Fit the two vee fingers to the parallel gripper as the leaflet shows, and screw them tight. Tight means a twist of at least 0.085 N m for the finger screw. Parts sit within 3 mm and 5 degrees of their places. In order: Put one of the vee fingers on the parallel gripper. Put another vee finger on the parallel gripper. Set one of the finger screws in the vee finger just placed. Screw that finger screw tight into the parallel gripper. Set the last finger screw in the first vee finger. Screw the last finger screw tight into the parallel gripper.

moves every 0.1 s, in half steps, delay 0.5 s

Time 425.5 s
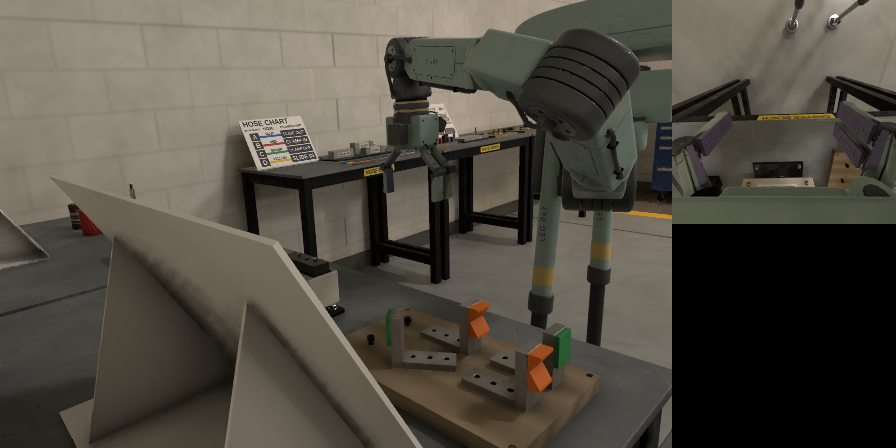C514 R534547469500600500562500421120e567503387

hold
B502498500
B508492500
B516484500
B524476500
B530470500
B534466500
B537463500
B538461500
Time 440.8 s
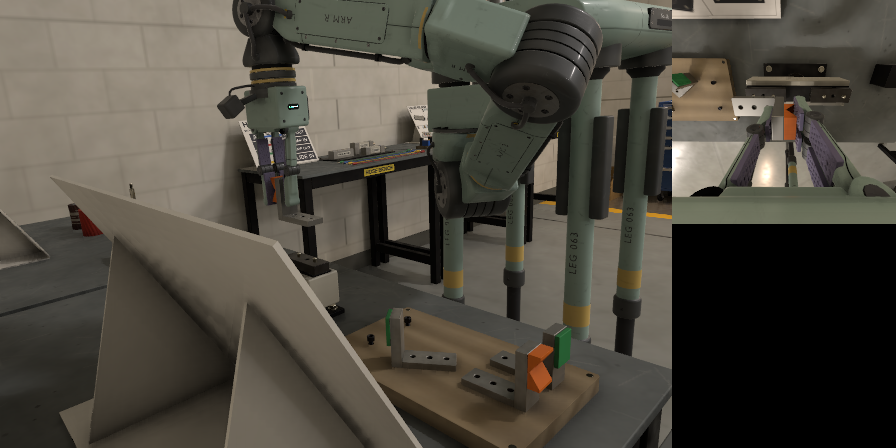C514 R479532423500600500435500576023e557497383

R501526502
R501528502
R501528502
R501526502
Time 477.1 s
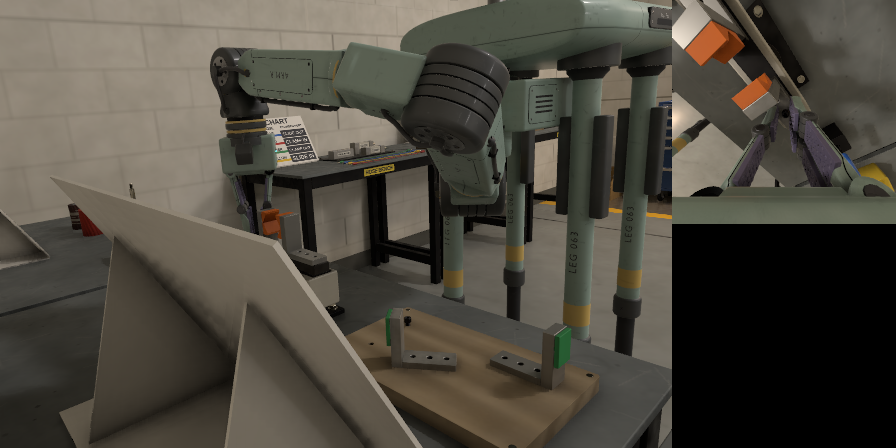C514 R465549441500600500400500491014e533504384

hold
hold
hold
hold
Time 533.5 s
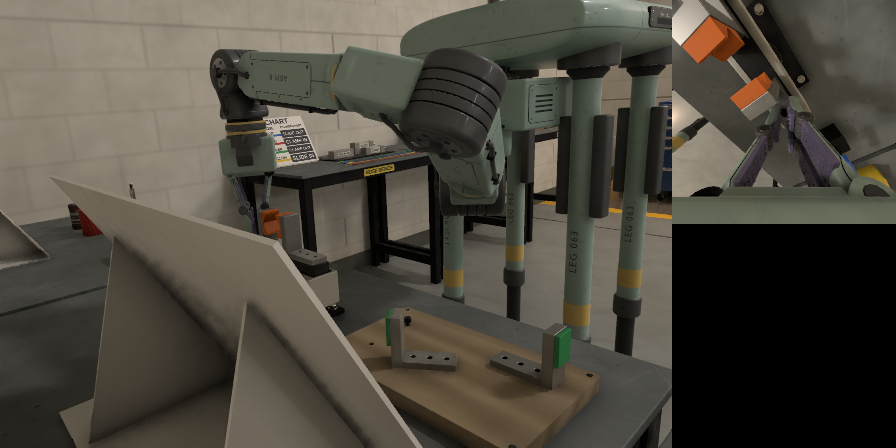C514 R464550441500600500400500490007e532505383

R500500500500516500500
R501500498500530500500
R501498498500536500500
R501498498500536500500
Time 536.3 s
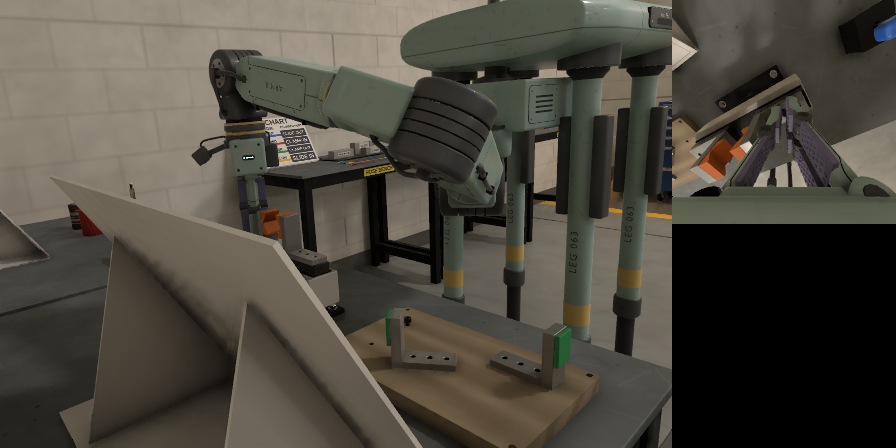C514 R464550441500600500488500599004e528513381

R498500499499536502500
R498500499499536502500e502498501
R498500499500526500500e507486504
R499500498500516500500
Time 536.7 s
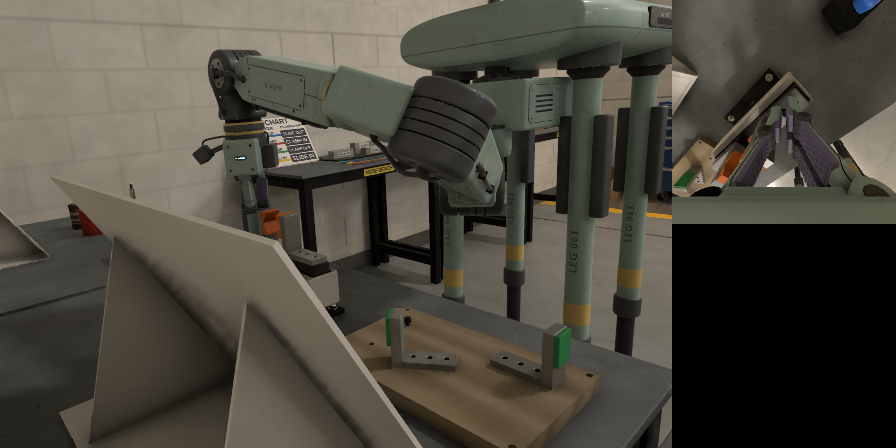C514 R464550441500600501510499599004e528512382

R499500498500512500500e504490501
R499500498499512502500
R498500499498512501500
R498500499498512499500
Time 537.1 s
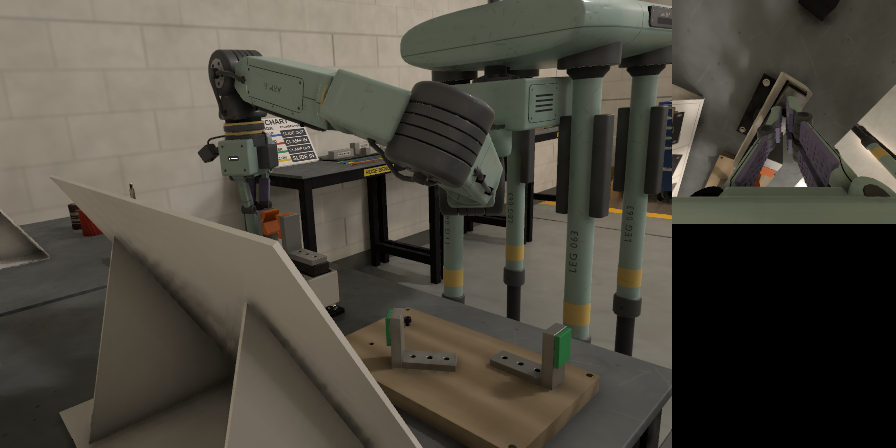C514 R464550441500600500536500593004e528513381

R498500499500512500500
R499500498500512500500
R499500498500512500500
R498500499500512500500
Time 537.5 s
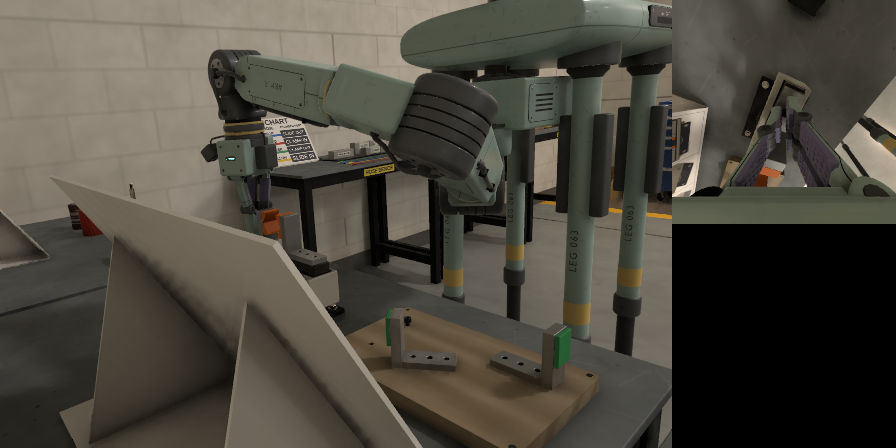C514 R464550441500600501545500589004e529511382

R498500499499512502500
R498500499499512502500
R499500498500512500500
R499500498500510500500e504496501
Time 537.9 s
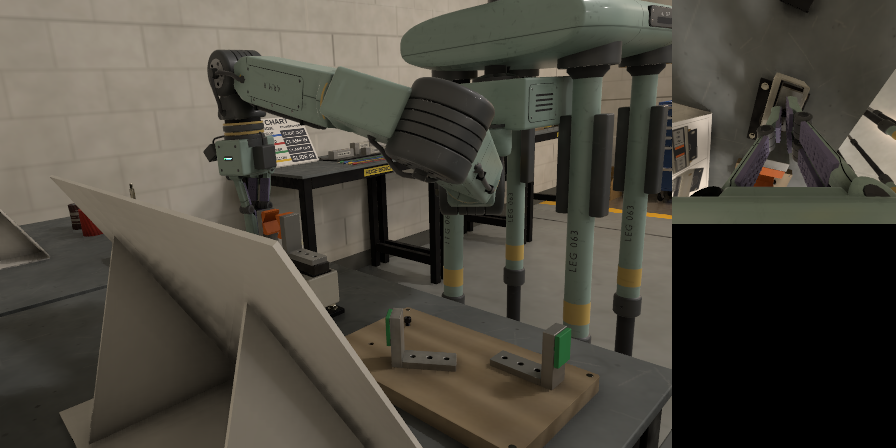C514 R464550441501600500554499584004e528512381

R499500498500510500500e508488502
R498500499500512500500
R498500499499512502500e506490502
R498500499499512502500
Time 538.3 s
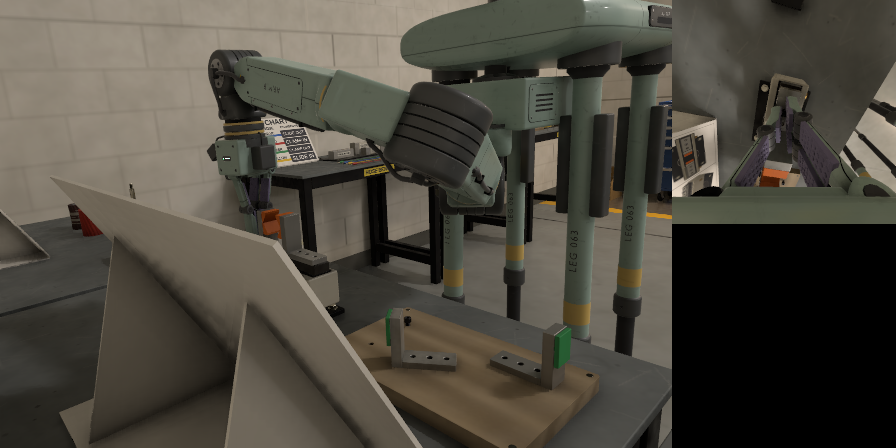C514 R464550441500600500561500580004e527513381

hold
hold
hold
hold
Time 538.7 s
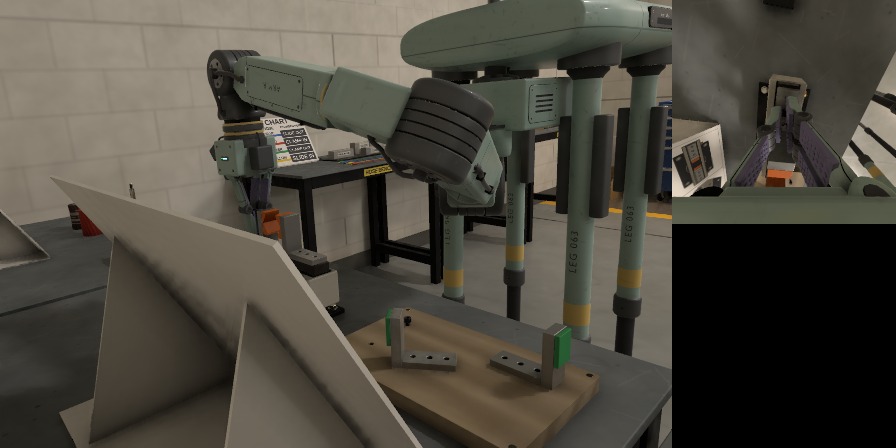C514 R464550441500600500568499573004e528511382

hold
hold
hold
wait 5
R499500498500500500514
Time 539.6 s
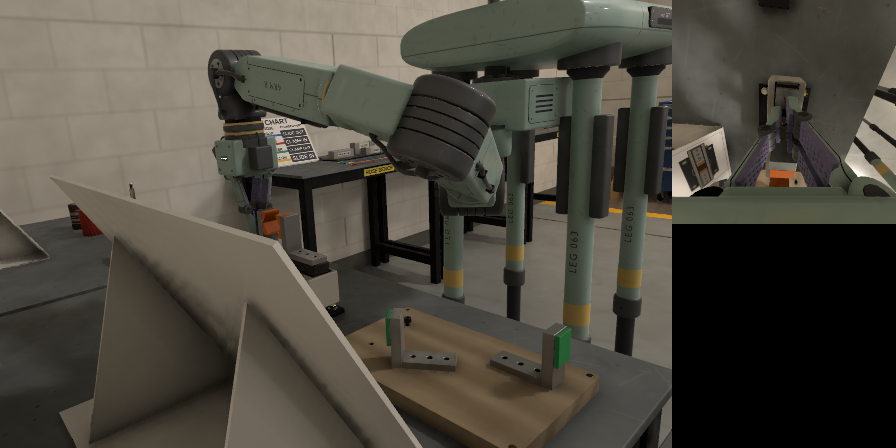C514 R464550441500600500570500571004e528511382

R499500498500500500508
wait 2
R501500502500494500500
R502500501500470500500
R500500500500442500500
R500500500500422500500
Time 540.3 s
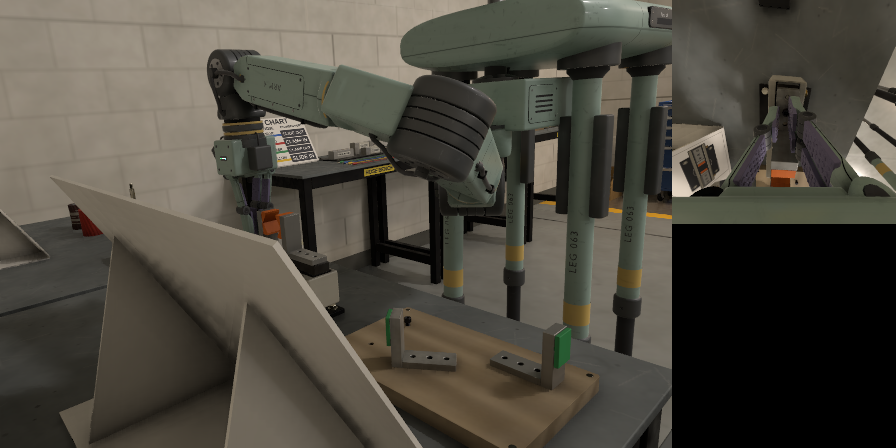C514 R464550441500600500570500571015e528511382

R502500499500414500500
R502498499500410500500e511482505
R502500501500412500500e499506498
R500500500500418500500e497508497
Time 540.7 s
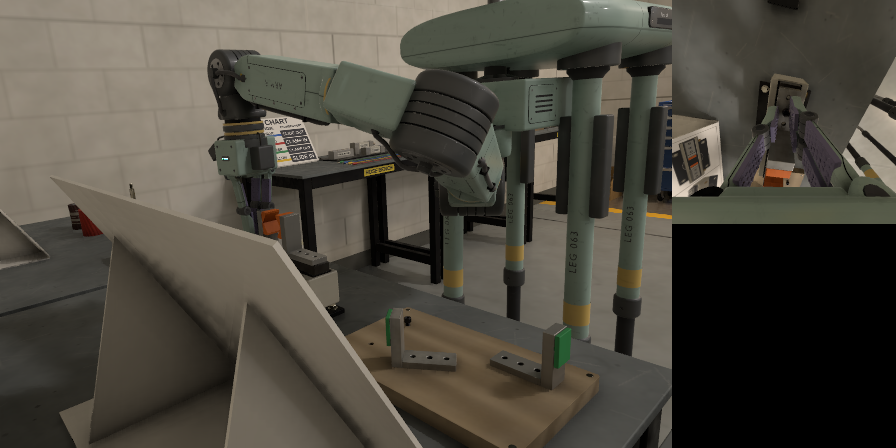C514 R464550441500600500553500585014e530508382

R502500501500430500500
R502500501500456500500
R500500500
hold
